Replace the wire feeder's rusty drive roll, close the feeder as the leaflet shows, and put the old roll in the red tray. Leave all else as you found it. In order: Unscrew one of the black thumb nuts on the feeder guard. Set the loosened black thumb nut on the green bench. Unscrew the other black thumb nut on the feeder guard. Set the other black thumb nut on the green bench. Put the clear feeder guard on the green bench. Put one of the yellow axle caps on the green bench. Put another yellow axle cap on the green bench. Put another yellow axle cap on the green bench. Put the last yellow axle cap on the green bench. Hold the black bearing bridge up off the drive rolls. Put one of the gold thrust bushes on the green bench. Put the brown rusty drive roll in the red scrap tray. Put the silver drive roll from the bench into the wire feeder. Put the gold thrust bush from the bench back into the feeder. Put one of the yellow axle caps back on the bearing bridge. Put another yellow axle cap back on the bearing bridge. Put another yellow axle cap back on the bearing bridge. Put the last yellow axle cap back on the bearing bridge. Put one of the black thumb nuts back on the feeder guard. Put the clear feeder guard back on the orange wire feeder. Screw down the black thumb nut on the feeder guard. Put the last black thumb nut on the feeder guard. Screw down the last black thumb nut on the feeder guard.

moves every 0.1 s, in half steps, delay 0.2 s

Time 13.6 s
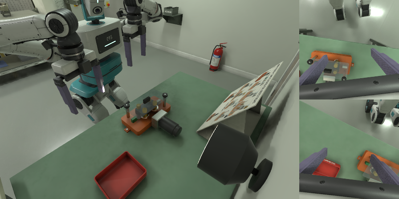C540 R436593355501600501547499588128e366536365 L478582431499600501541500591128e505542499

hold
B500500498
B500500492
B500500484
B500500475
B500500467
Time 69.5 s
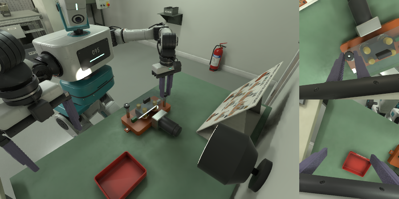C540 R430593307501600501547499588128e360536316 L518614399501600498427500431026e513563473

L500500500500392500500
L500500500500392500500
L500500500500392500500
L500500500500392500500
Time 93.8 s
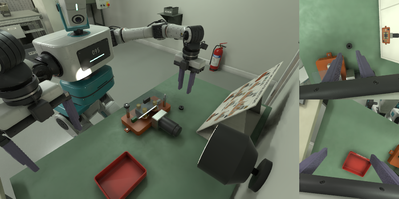C540 R430593307501600501547499588128e360536316 L539608404501600501573500432040e512558469

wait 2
R498500498500502500500
R495502497502506498500
R491504498504508497500
R489504496504512497500e486510501
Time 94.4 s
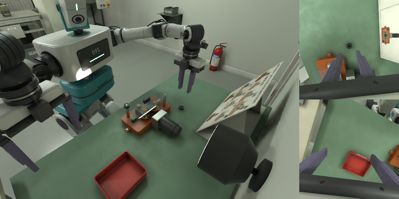C540 R429593307501600501548499588128e359537316 L539608404501600501573500432040e512558469

R487506496506514497500e482510502
R487508496507516495500e480518500
R487510496507518495500e477524498
R485512499509520494500e477530496
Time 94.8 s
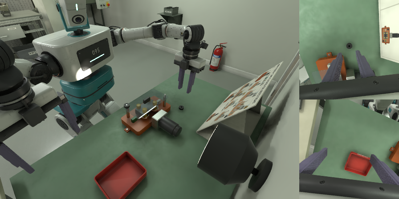C540 R427594306505600505556494583128e355540316 L539608404501600501573500432040e512558469

R486514503511522496500e477534496
R491518506513522495500e480540494
R495520507513522495500e482540493
R498522511515522495500e486544493
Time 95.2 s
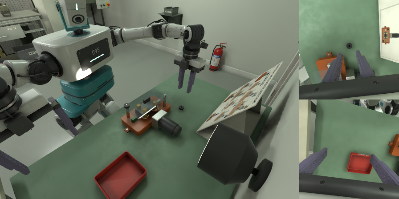C540 R424598307511599511568485572128e350548315 L539608404501600501573500432040e512558469

R503522518517522495500e490548492
R511522522518520497500e496548491
R518522527518516497500e507552486
R523520532518514498500e511550486
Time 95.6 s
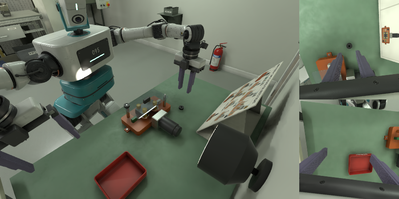C540 R425602311518596521578473557128e348559313 L539608404501600501573500432040e512558469

R528518537518514498500e521546482
R532514540516510501500
R539510543515508501500e539544482
R540508549513506504500e542532484 Le498498500
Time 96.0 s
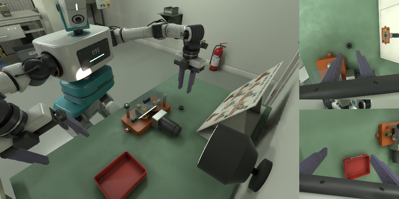C540 R430607320522592532583465543128e352570309 L539608404501600501573500432040e512558469

R541502551511504504500e548522482
R544494557509502506500e557518481
R539492553504500507500e556506483
R534492550500500508500e558498486
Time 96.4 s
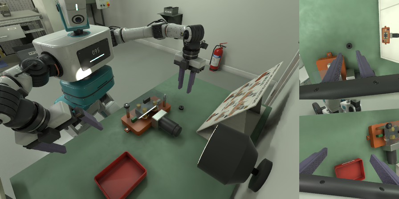C540 R439607331521590539586464537128e364576305 L539607404501600501573500432040e512558469

R532490549498500509500e559490488 L500500500
R527488546495500507500e555480491
R524488540491500508500e552474496 Le500504500
R519488537487502509500e551468498
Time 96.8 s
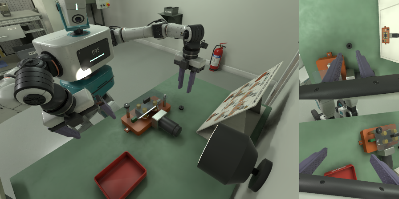C540 R446605342514591538588471537128e377574303 L539608404501600501573500432040e512558469

R516488531485504509500e547462501
R511488526485504509500e544462504
R508488521485504507500e534460506
R507488515483504505500e530454508
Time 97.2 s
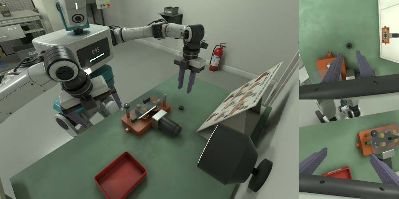C540 R450603350508596528591482537128e388566303 L539608404501600501573500432040e512558469

R504490511483506505500e526458509
R504492507483506505500e522460510
R503492504484506503500e518464511
R503490504486506503500e516466511
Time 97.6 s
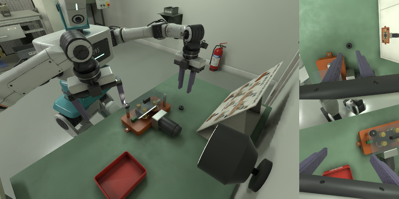C540 R452600353504599515593491536128e394556305 L539608404501600501573500432040e512558469

R500492502486506503500e512470510
R500494500488506502500e508474509
R500496498492504502500
R500496498494502501500
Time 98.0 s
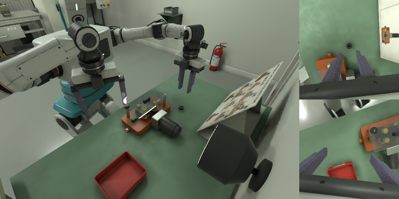C540 R452598353502600504595497532128e397549307 L539608404501600501573500432040e512558469

hold
hold
R501500506500504500460
R504500509500508500460e503490504
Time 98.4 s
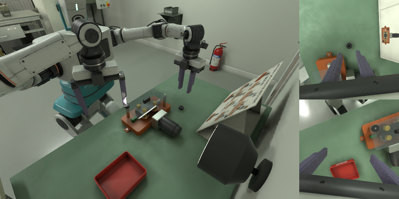C540 R452598353501600500595499530128e398548308 L539608404501600501573500432040e512558469

R509502517500510500460
R512504522500514500460
R516506528500520500460
R517506533500526498464
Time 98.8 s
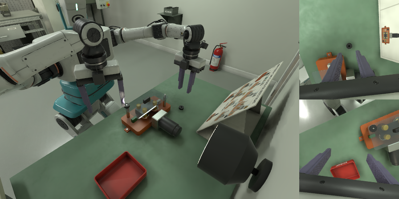C540 R453598356501600500597499524088e401546309 L539608404501600501573500432040e512558469

R518506541500530498500
R521506543502530500500
R521506545502530500500
R521508545500532500500e533478522
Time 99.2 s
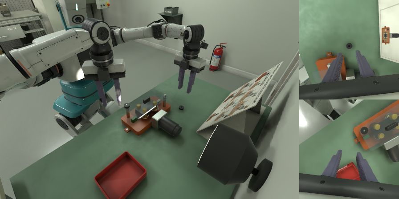C540 R458600365501600499600499503044e408543313 L539608404501600501573500432040e512558469

R523508542500532498500
R520508539502530498500
R515510534502530500500
R514514530500530500500
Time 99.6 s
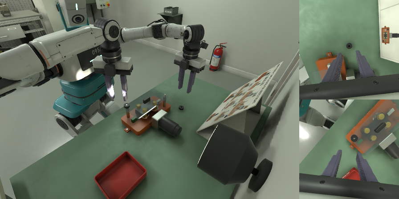C540 R463601375501600499598498479044e415539318 L539608404501600501573500432040e512558469

R514526528500524500500
R513536524502518500500
R509540513502512498500
R504536501500508498500
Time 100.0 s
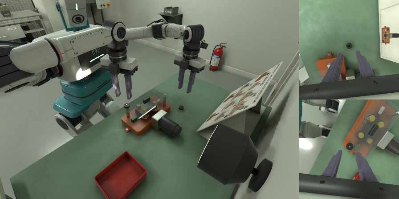C540 R467606382501600499591499460044e421538321 L539608404501600501573500432040e512558469

R500524500500506500500
R498512500
R500504500
hold
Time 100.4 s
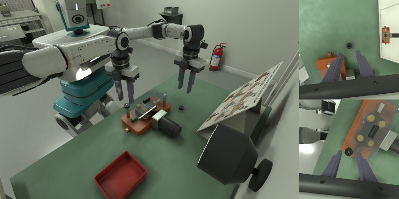C540 R468613383501600499589499454044e422540321 L539608404501600501573500432040e512558469

hold
R500506500500500500494e496496499
R500512500
R498518500
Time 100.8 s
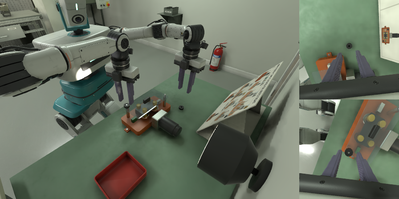C540 R468613383501600499589498454044e422540321 L539608404501600501573500432040e512558469

R498526500
R500528500
R500522500
R500514500
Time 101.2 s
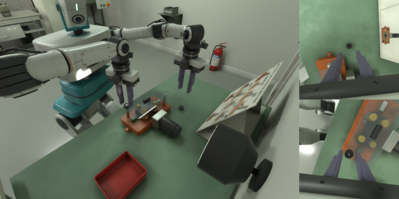C540 R468618383501600499589499454038e423542321 L539608404501600501573500432040e512558469

R500508500
R500504500
hold
hold
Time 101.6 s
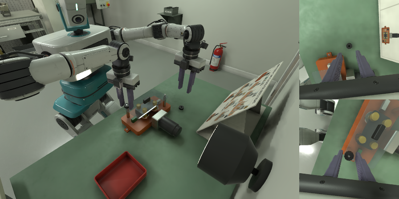C540 R468621383501600499589499454038e424543320 L539608404501600501573500432040e512558469

R500500500500500500496
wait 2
R500500500500500500496
hold
R500500500500500500496
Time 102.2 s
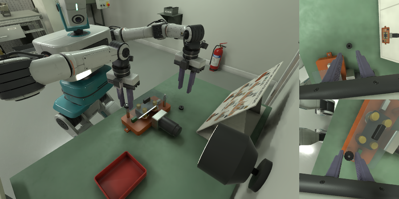C540 R468621383501600499589499454030e424543320 L539608404501600501573500432040e512558469

hold
R500500500500500500496
hold
R500500500500500500496
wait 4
R500500500500490500500
R500500500500474500500
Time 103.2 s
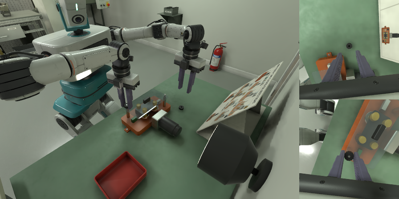C540 R468621383501600499589499454027e424543320 L539608404501600501573500432040e512558469

R500500500500464500500
R500500500500460500500
R500500500500460500500
R500500500500460500500
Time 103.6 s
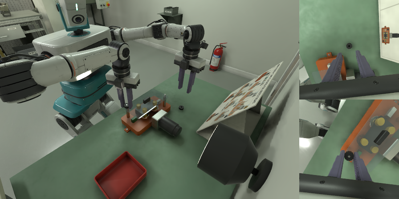C540 R467621383501600499597499477027e424545320 L539608404501600501573500432040e512558469

R500500500500460500500
R500500500500460500500
R500500500500460500500
R500500500500460500500
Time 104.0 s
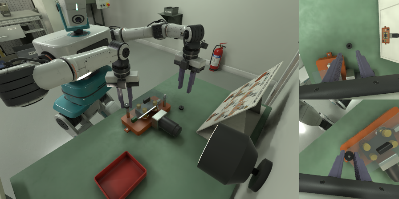C540 R466621382502600500600499508027e425547319 L539608404501600501573500432040e512558469

R500500500500460500500
R500500500500460500500
R500500500500462500500
R500500500500464500500
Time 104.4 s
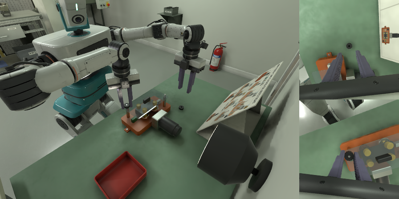C540 R465621381502600500592499538027e425549319 L539608404501600501573500432040e512558469

R500500500500478500500
hold
hold
R500500500500492500500
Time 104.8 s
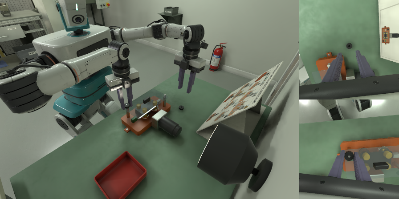C540 R465621380502600500584499554027e425550319 L539608404501600501573500432040e512558469

R500500500500452498500
R500500500500412498500
R500500500500396500500
R500500500500392500500
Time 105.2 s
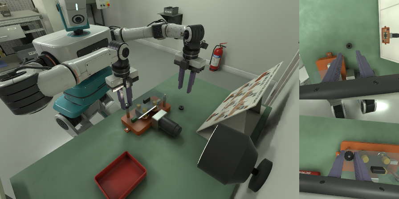C540 R465621378502600501560498580027e426553318 L539608404501600501573500432040e512558469

R500500500500392500500
R500500500500392500500
R500500500500390500500
R500500500500416500500
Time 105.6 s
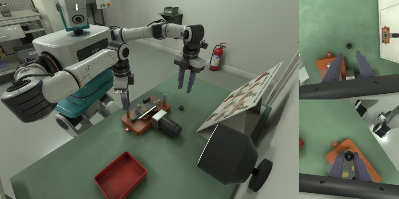C540 R467621376501600502482498598027e427558317 L539608404501600501573500432040e512558469

R500500500500460500500
hold
hold
R500498500
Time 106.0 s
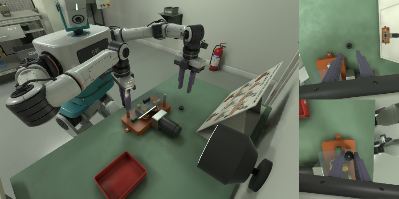C540 R469621375500600502446499584027e427560317 L539608404501600501573500432040e512558469

R500496498
hold
hold
R500500500500500500515
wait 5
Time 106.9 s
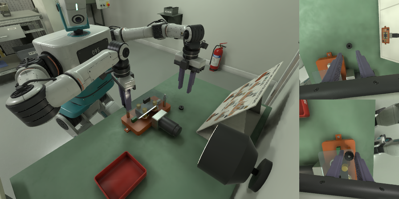C540 R469621375500600502446498584042e427560317 L539608404501600501573500432040e512558469

hold
R500500500500522500500
R500500500500570500500
R500500500500604500500
R500500500500614500500
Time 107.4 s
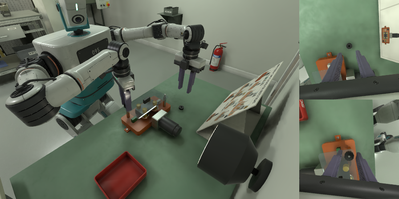C540 R468621375501600502468498595042e427559317 L539608404501600501573500432040e512558469

R500500500502616500500
R502500502502616500500
R502500500500618502500
R500500500500618502500
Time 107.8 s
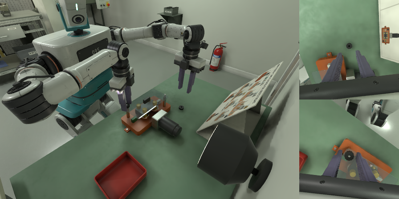C540 R466621378502600501553498585042e426557317 L539608404501600501573500432040e512558469

R500500500502616500500
R500500500502616498500
R498500500500616500500
R500500502500616500500
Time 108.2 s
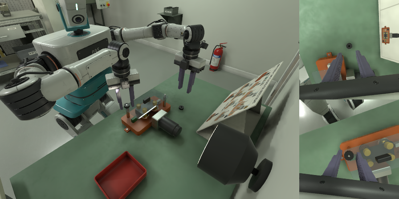C540 R466621382502600500599498510042e426554318 L539608404501600501573500432040e512558469

R500500500502616500500
R500500500502616500500
R500500500500594500500
R500500500500546500500
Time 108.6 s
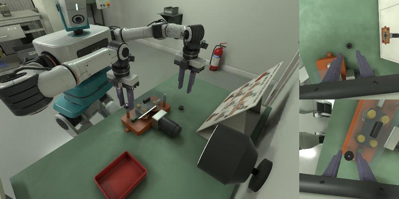C540 R469621383501600499570498429042e425551318 L539608404501600501573500432040e512558469

R500500500500512500500
hold
hold
hold
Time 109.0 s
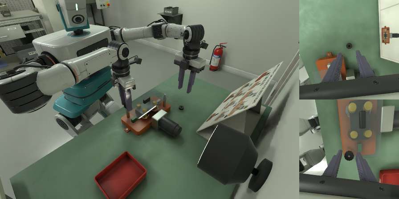C540 R470621384501600498554498416042e425550318 L539608404501600501573500432040e512558469

R500500500500500500496
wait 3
R500500500500500500496
hold
R500500500500500500496
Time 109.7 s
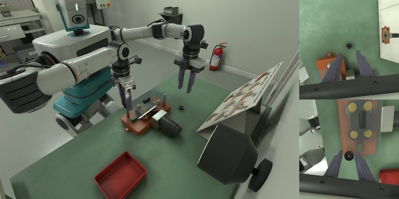C540 R470621384501600498554498416033e425550318 L539608404501600501573500432040e512558469

hold
R500500500500500500496
hold
R500500500500500500496
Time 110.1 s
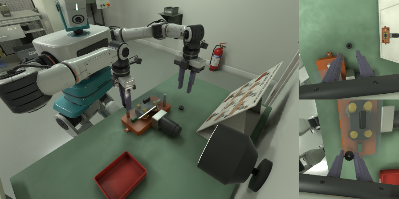C540 R470621384501600498554498416027e425550319 L539608404501600501573500432040e512558469

hold
R500500500500500500496
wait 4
R500498500500478500500
R500498500500434500500
R500498500500404500500
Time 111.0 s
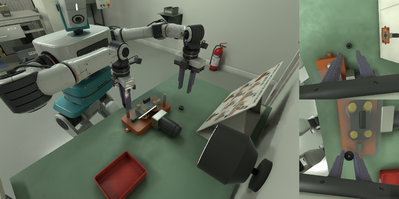C540 R470621384501600498560498420027e425551318 L539608404501600501573500432040e512558469

R500498500500394500500
R500498500500392500500
R500498500500390500500
R500498500498390500500
